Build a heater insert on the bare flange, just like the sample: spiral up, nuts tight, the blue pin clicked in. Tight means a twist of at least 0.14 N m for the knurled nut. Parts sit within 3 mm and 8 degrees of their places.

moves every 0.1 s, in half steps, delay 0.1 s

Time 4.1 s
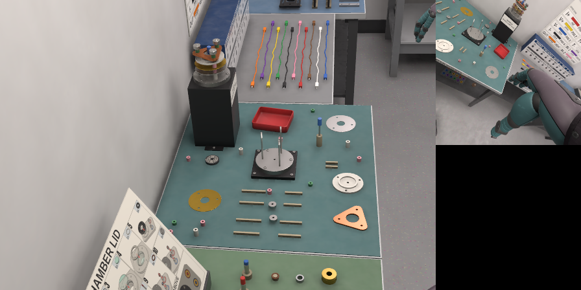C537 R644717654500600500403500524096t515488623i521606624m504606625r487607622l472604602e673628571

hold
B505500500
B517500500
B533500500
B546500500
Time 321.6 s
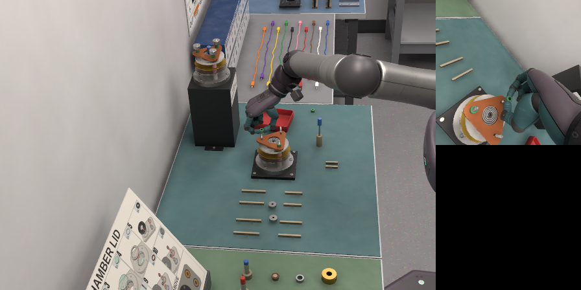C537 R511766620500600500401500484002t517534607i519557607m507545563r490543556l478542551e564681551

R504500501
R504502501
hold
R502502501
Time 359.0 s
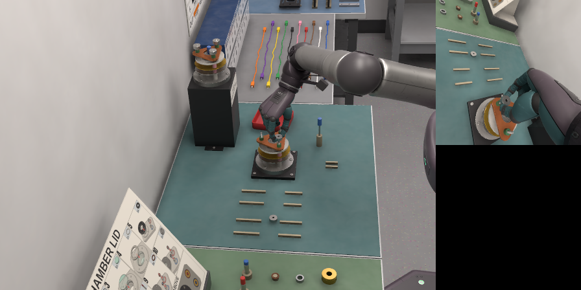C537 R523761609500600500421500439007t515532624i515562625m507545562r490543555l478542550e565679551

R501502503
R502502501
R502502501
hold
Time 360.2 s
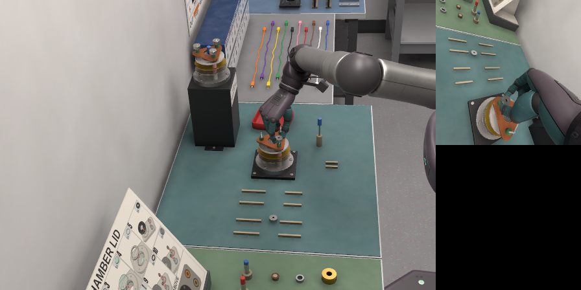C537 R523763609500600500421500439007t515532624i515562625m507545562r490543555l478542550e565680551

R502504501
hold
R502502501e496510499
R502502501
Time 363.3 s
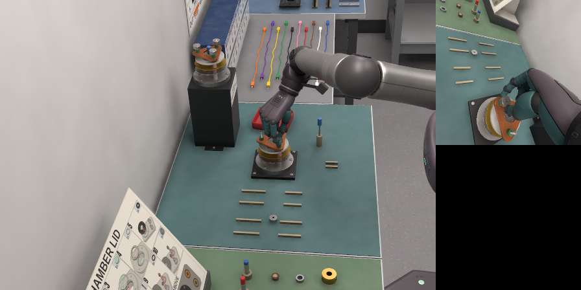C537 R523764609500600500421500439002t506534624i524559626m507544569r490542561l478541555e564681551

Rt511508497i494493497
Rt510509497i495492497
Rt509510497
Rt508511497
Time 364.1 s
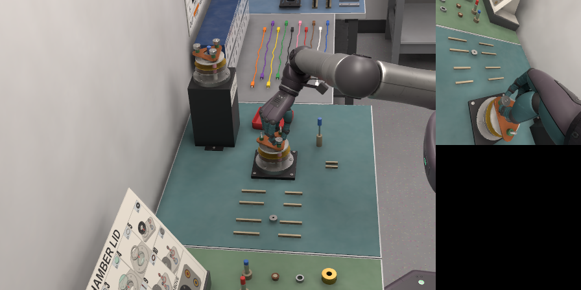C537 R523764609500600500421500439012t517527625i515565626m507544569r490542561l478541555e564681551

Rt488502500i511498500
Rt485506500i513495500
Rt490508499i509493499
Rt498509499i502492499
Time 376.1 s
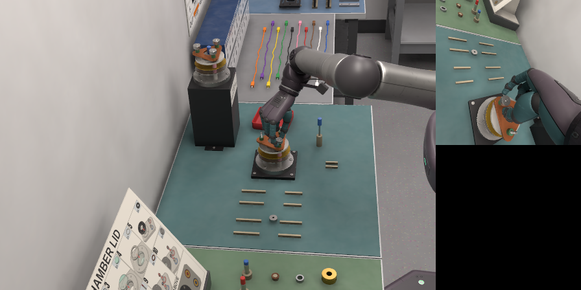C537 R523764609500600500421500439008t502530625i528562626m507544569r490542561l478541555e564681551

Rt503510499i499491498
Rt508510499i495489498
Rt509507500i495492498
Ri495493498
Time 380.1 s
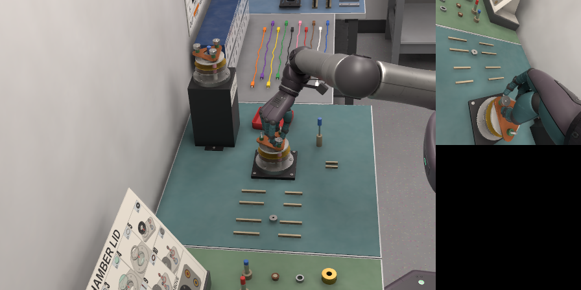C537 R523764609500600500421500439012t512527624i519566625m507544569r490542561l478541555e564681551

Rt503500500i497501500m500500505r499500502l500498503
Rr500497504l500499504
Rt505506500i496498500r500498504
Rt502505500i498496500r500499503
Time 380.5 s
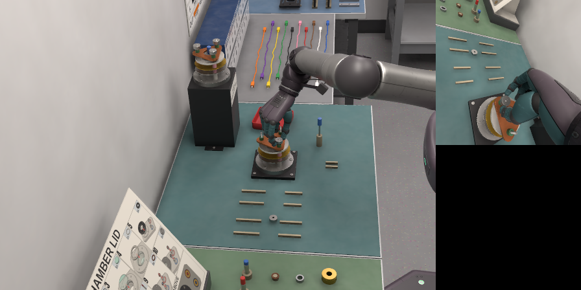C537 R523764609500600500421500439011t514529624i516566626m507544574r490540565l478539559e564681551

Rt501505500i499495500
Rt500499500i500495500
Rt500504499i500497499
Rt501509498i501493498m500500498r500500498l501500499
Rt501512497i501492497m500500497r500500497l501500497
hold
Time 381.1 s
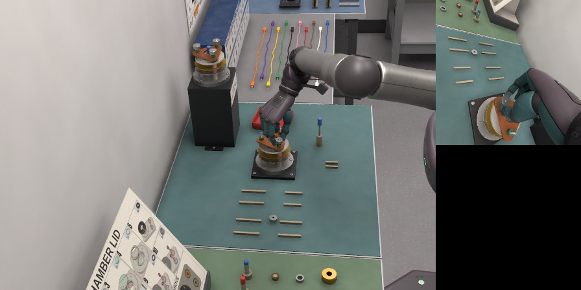C537 R523764609500600500421500439008t515530625i515562625m507544573r490540565l479540559e564681551

Rm500500497r500500497
Rm500500497r500500497l501500498
Ri501492498m500500497l501501498
Rm500500497r500500497l500500498
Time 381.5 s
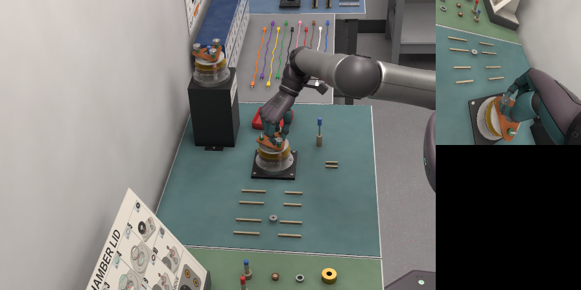C537 R523764609500600500421500439007t515531625i515562625m507544569r490540561l479540555e564681551

Rm500500497l500500498
Rm500500497r500501497l500500498
hold
Rm500500497r500501498l500501498
hold
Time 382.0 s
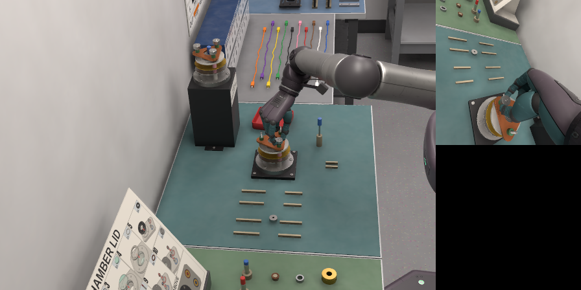C537 R523764609500600500421500439007t515531625i515562625m507544565r490541558l479540553e564681551

hold
Rm499501499r499501499l500501499
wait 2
Rt501506498i501494498m500499501r500499501l500499501
Rt500497500i500503500m500499502r500499502l500499502
Rt499495500i501505500m500499503r500499503
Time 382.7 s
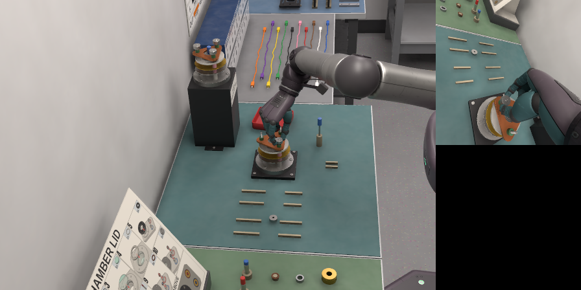C537 R523764609500600500421500439008t515530625i515563625m506544563r490541557l478541552e564681551

Rt495497500i505504500m500500503r500500503l501500502
Rt489501500i510500500m500500503l501500502
Rt486505500i512495500r500500502
Rt490508500i510493500m500500502
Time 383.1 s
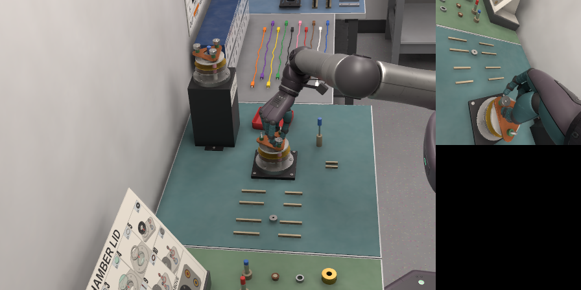C537 R523764609500600500421500439011t505529625i525565625m506544567r490541560l478541554e564681551

Rt497508500i503492500r500500501l500500501
Rt504510499i497491498r500500501
Rt508510499i494490497m500500501
Rt509506500i495493498r500500501
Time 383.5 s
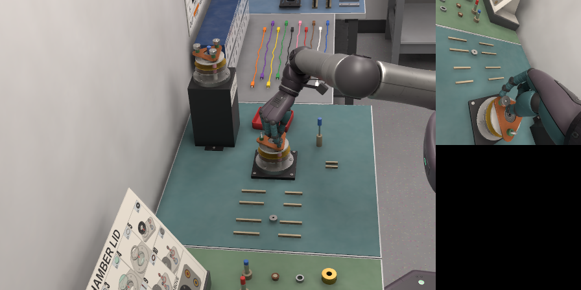C537 R523764609500600500421500439000t502537625i527557625m506544568r490541562l478541555e564681551

Ri496494498l501499501
Rt509505499i496494498
Rt510506498i496494497
Rt511506498i495494497r500500501
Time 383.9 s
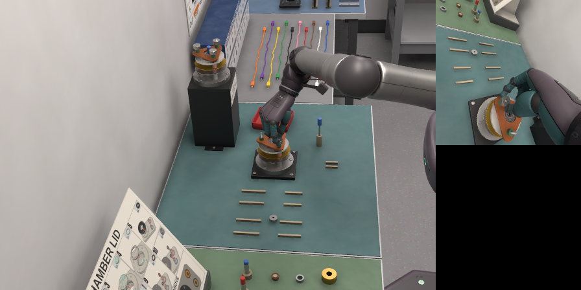C537 R523764609500600500421500439002t505535625i524559626m506544569r490541562l479540556e564681551

Rt511507498i494494497
Rt511508497i494493497m500500501
Rt511509497
hold
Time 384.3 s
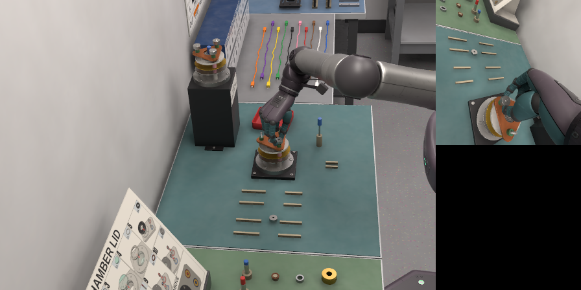C537 R523764609500600500421500439007t512531625i517562625m506544569r490540563l479540556e564681551

Rt505500500i499501500
Rt503497500i499504500
Rt502496500i499505500
Rt498497500i501503500
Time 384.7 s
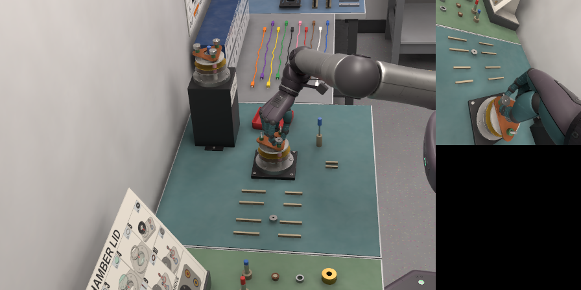C537 R523764609500600500421500439011t516528625i515565625m506544570r490540563l479540556e564681551

Rt491500500i507500500
Rt486504500i512496500
Rt487507500i513493500
Rt493508500i507493500
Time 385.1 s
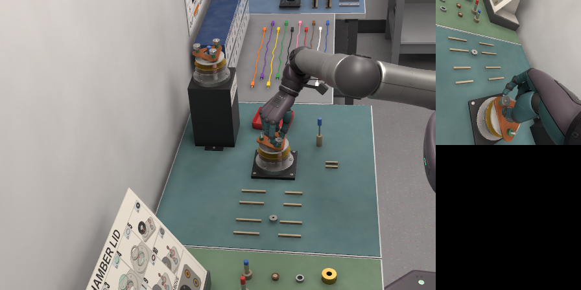C537 R523764609500600500421500439009t503530625i527563626m506544570r490540563l479540556e564681551

Rt502509500i500491499
Rt508511499i495490498
Rt508510498i494490497
Rt509506499i496494498
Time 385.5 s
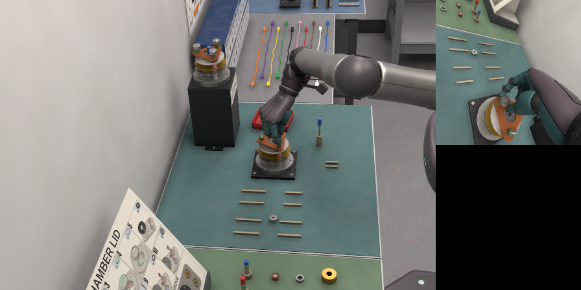C537 R523764609500600500421500439000t503537625i527557626m506544570r490541563l479540556e564681551

Rt509505499i496494497
Rt509505499i495494497
Rt510506498i495494497
Rt510506498i494494497
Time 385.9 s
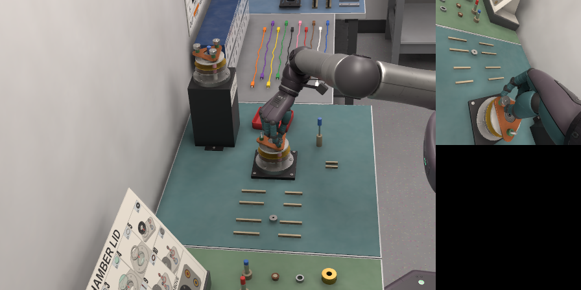C537 R523764609500600499421499439003t506534625i523559626m506544570r490541563l479540556e564681551

Rt510507497i495493497
Rt510509497i495492497
hold
Ri499491498
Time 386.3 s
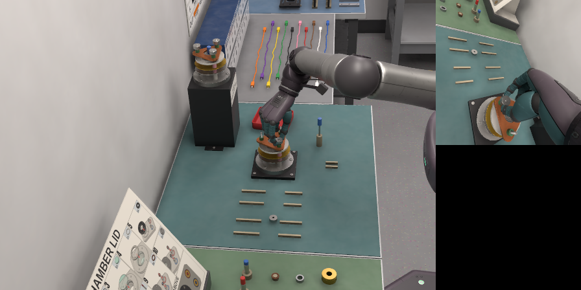C537 R523764609500600500421500439006t514531625i516561625m506544570r490541563l479540556e564681551

Rt503498500i499503500
Rt502495500i499505500
Rt500495500i500505500
Rt494498500i505503500
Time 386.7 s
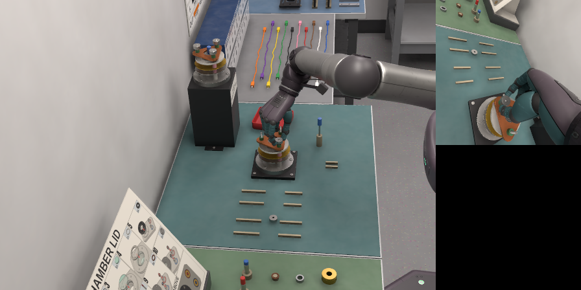C537 R523764609500600499421499439012t516528625i515566625m506544570r490541563l479540556e564681551

Rt488502500i511498500
Rt485506500i513494500
Rt490508500i509493500
Rt498509499i502492499
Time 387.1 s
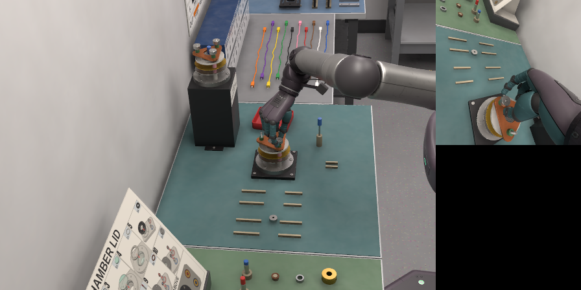C537 R523764609500600500421500439006t501531625i529562626m506544570r490541563l479540556e564681551

Rt506510499i497491498
Rt509510499i495490498
Rt509505500i496493498
Ri496494498
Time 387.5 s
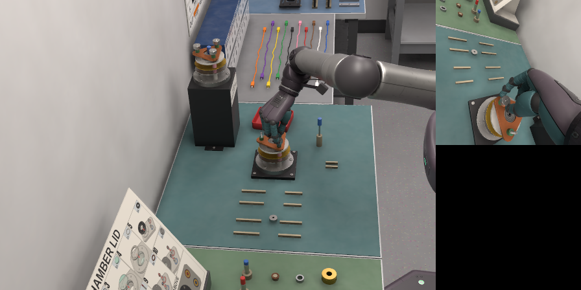C537 R523764609500600500421500439000t503537625i527557626m506544570r490540563l479540556e564681551

Rt509505499i496495497
Rt510505498i495495497
Rt510506498i494494497
Rt511507498i494494498
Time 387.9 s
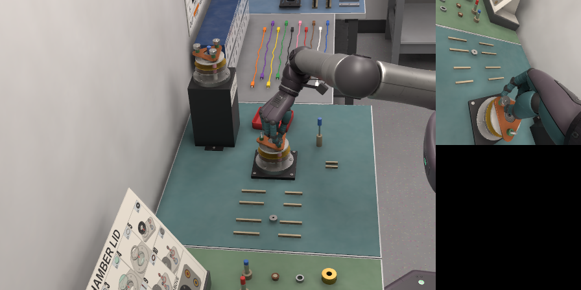C537 R523764609500600500421500439003t507534625i522560625m506544570r490541563l479540556e564681551

Rt511508497i495493497
Ri496492497
Rt508510497
Rt504499500i498502500
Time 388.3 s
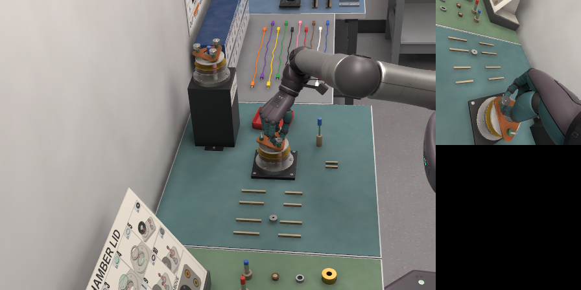C537 R523764609500600500421500439007t514531625i515562625m506544570r490541563l479540556e564681551

Rt503497500i499505500
Rt502496500
Rt497497500i503503500
Rt490500500i509500500
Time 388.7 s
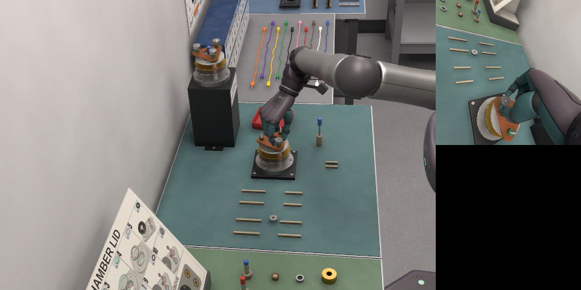C537 R523764609500600500421500439013t516527625i515566625m506544570r490541563l479540556e564681551

Rt485505500i513496500
Rt487507500i512494500
Rt494508500i505493500
Rt503510499i499491499
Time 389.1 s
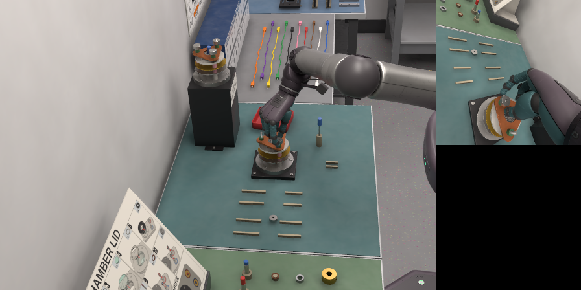C537 R523764609500600500421500439005t500533625i530561625m506544570r490540563l479540556e564681551

Rt508511499i494489498
Rt510507499i495492498
hold
Rt509505499i496494497
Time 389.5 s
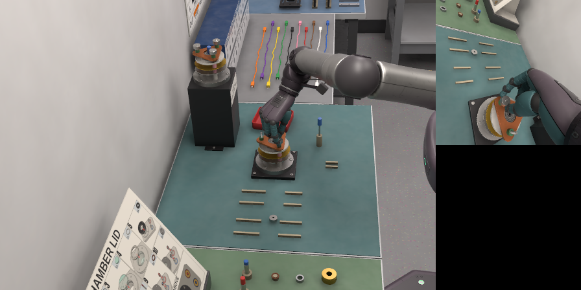C537 R523764609500600500421500439000t504536625i526557626m506544570r490540563l479540556e564681551

Rt509506499i495494497
Rt510506498i494494497
Rt511507498i495494497
Rt512508497i495493497
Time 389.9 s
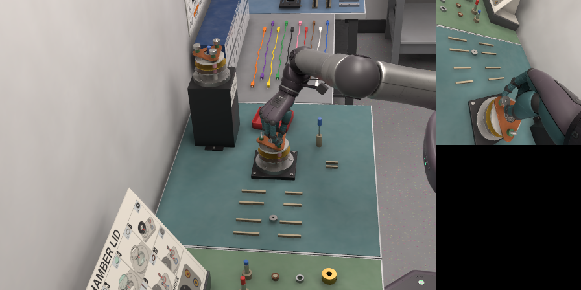C537 R523764609500600500421500439005t507533625i521560626m506544570r490540563l479540556e564681551

Rt511509497i496492497
hold
Rt505500500i498501500
Rt504498500i499503500
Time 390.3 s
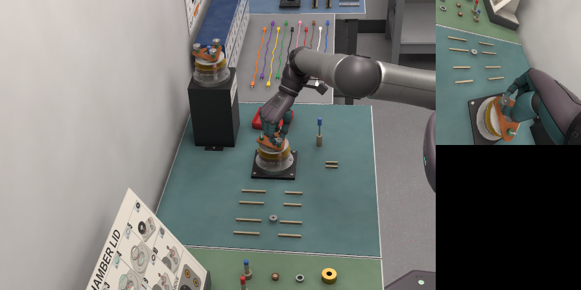C537 R523764609500600500421500439008t513531625i516562626m506544570r490540563l479540556e564681551

Rt503496500i499505500
Rt500497500i501503500
Rt493499500i506501500
Rt487503500i512497500
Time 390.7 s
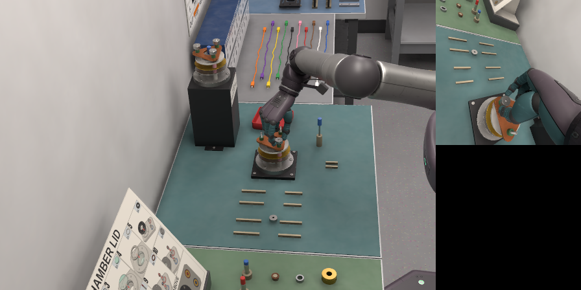C537 R523764609500600500421500439013t514527625i517566626m506544570r490540563l479540556e564681551

Rt486507500i513494500
Rt491508500i508493500
Rt500509500i501492499
Rt506510499i495490498
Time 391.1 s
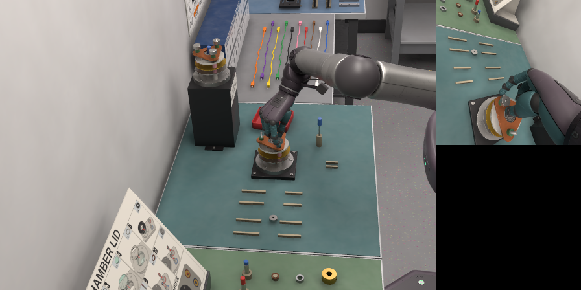C537 R523764609500600500421500439002t501535625i529559626m506544570r490541563l479540556e564681551

Rt509510498i494490497
Rt509506499i496493498
Ri496494497
Rt509505499i495494497
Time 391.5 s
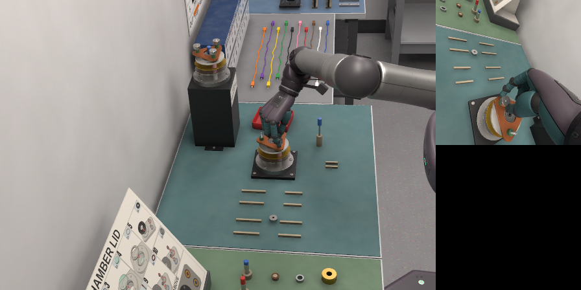C537 R523764609500600499421500439000t504536625i526558626m506544570r490540563l479540556e564681551

Rt510506498i495494497
Rt510506498i494493497
Rt510507497i495493497
Rt510508497i495492497
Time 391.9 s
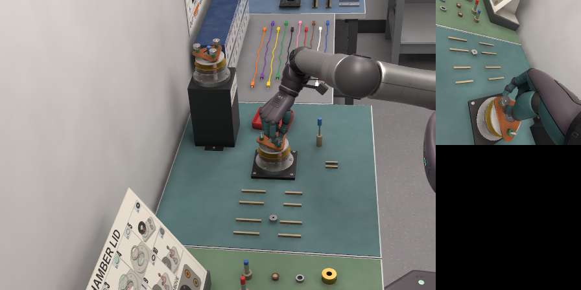C537 R523764609500600500421500439005t510532625i520561625m506544570r490541563l479540556e564681551

hold
Rt507510498
Rt503498500i499502500
Rt503495500i499505500
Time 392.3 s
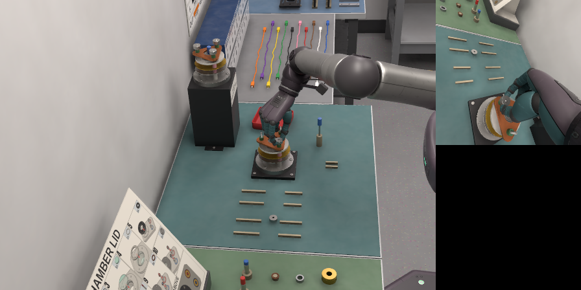C537 R523764609500600500421500439007t515531625i516562625m506544570r490540563l479540556e564681551

Rt501495500i499505500
Rt495498500i503503500
Rt489502500i510499500
Rt485506500i513495500
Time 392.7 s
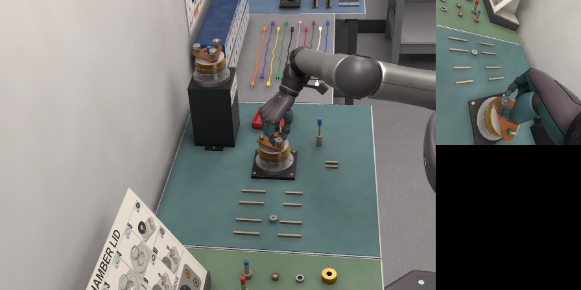C537 R523764609500600500421500439013t511527625i519566625m506544570r490541563l479540556e564681551

Rt489508500i511493500
Rt496508500i504492500
Rt504510499i497491498
Rt508510499i494490497
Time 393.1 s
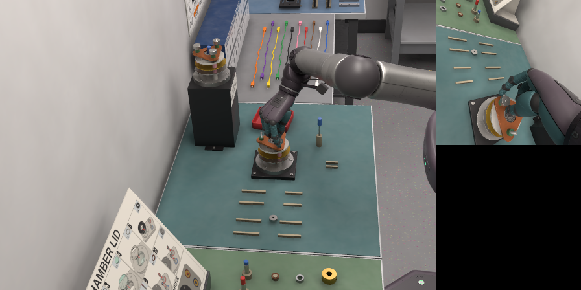C537 R523764609500600500421500439000t502536625i528557625m506544570r490541563l479540556e564681551

Rt509506499i495493498
Ri496494498
Rt509505499i496494498
Rt509505499i495494498
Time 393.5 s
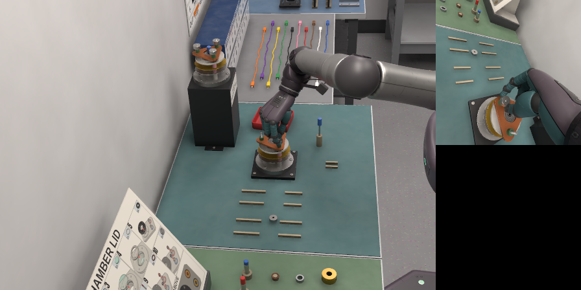C537 R523764609500600499421500439000t504536625i525558626m506544570r490540563l479540556e564681551

Rt510506498i495494497
Rt511507498i495494497
Rt511508497i495493497
Rt510509497i496492497
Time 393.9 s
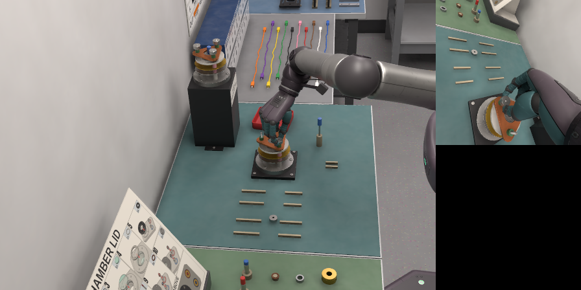C537 R523764609500600500421500439006t510532625i519561626m506544570r490541563l479540556e564681551

hold
Rt504500500i498501500
Rt503497500i499504500
Rt502496500i499505500
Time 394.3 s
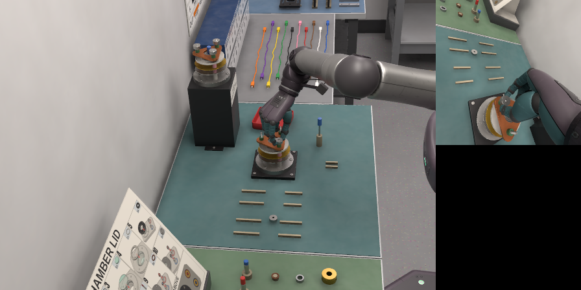C537 R523764609500600500421500439009t515529625i515563626m506544570r490541563l479540556e564681551

R502500501t498497500i502504500
Rt491500500i508501500
Rt486504500i512496500
Rt486507500i512493500
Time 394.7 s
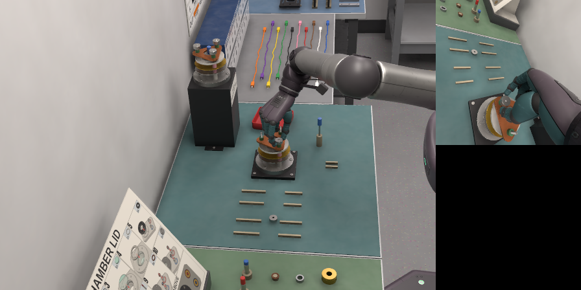C537 R523764609500600500421500439012t508528625i523565626m506544570r490541563l479540556e564681551

Rt493508500i507493500
Rt502509499i500492499
Rt508511499i495490498
Rt508510498i494490497
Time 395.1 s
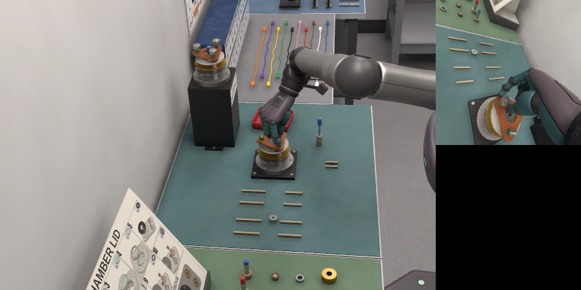C537 R523765609500600500421500439000t503537625i528557625m506544570r490541563l479540556e564681551

Rt508505500i495494498
Rt509505499
Ri496494497
Rt510506498i495494497
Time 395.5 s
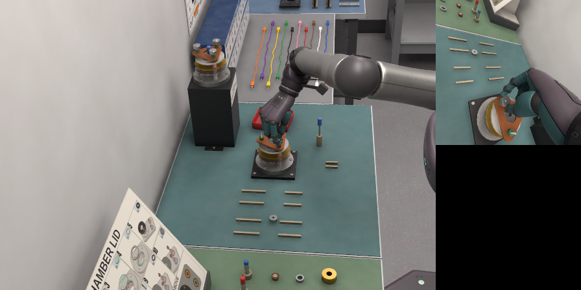C537 R523765609500600500421500439001t504535625i525558626m506544570r490541563l479540556e564681551

Rt511507498i495494497
Rt511508497i494493497
Rt511509497i495492497
Rt510510497
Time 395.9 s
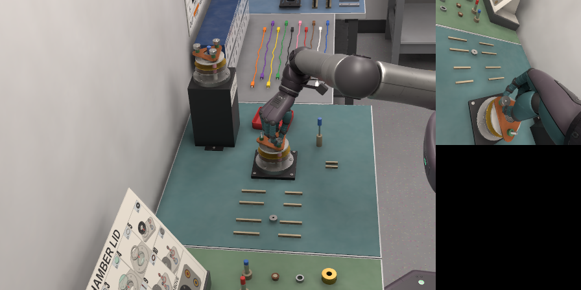C537 R523765609500600500421500439007t510531625i517561626m506544570r490541563l479540556e564681551

Ri499491497
Rt504499500i499503500
Rt503496500i499505500
Rt501496500i500505500
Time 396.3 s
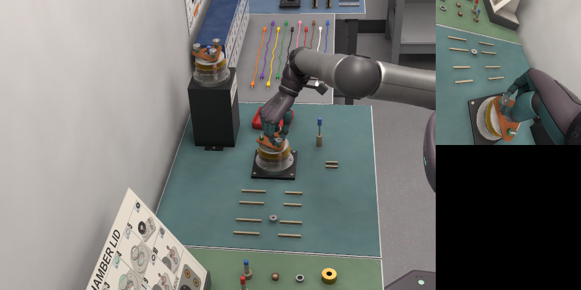C537 R523765609500600500421500439010t515529625i515564626m506544570r490541563l479540556e564681551

Rt494498500i505502500
Rt488502500i511498500
Rt485506500i513494500
Rt490508500i509493500
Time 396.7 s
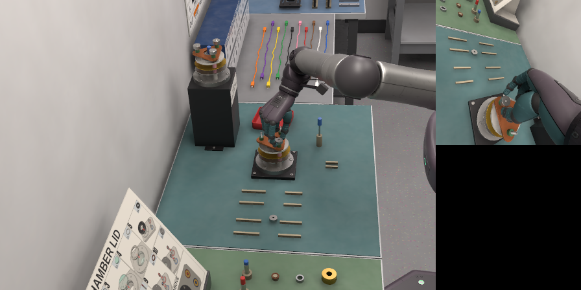C537 R523764609500600500421500439010t504529625i525564626m506544570r490541563l479540556e564681551

Rt498509499i503492499
Rt506511499i497491498
Rt509510498i495490497
Rt509506500i495493498
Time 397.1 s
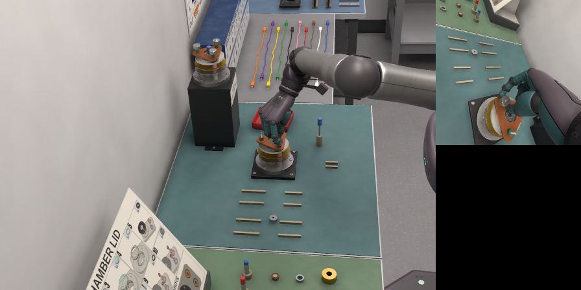C537 R523765609500600500421500439000t502537625i528557625m506544570r490541563l479540556e564681551

hold
Rt509505500i496494498
Rt509506498i495494497
Rt510506498
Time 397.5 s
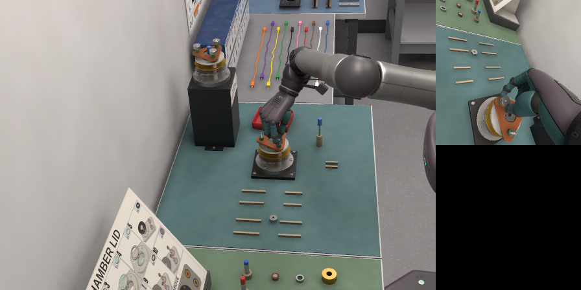C537 R523764609500600499421500439002t505535625i525559626m506544570r490541563l479540556e564681551

Rt510507498i495493497
Ri496493497
Rt509508497i496492497
Ri497492497
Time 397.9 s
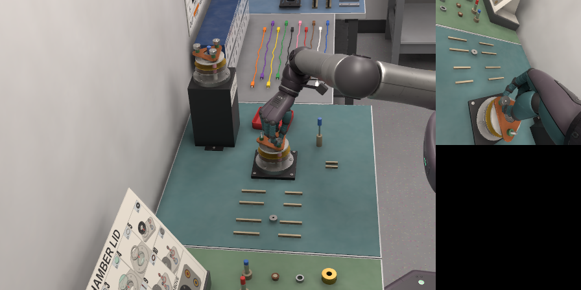C537 R523765609500600500421500439005t511532625i519561625m506544570r490541563l479540556e564681551

Rt502498499i498502500
Rt500496500i500505500
Rt499496500i501505500
Rt496498500i504503500
